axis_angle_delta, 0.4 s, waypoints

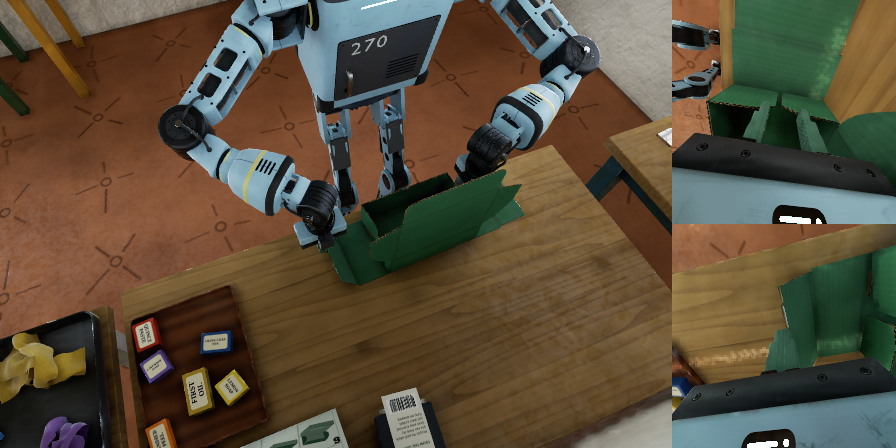R 435 -310 74, 1 -2 -100, -3 100 -2, 0. L 444 85 83, 2 0 -100, 100 1 2, 39. Base. Camera 870 -406 999, -46 14 -88, 35 94 -3

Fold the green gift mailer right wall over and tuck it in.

right position: -0.1 4.2 1.2; rotation: 0.96 0.04 0.27 1.1; gripper: 1.5
left position: -0.3 0.1 -1.6; rotation: 0.02 0.99 -0.17 1.2; gripper: 4.0
base: 0.0 0.0 0.0
